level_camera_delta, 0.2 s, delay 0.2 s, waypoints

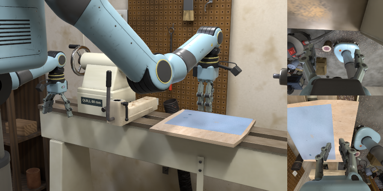R 209 287 1099, 2 100 6, -49 6 -87, 25. L -351 388 1362, 0 100 0, 86 0 -51, 104. Camera 1297, 0 22 98, 100 0 0

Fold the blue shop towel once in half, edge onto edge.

R505550555494498502496 L500500500500500500500
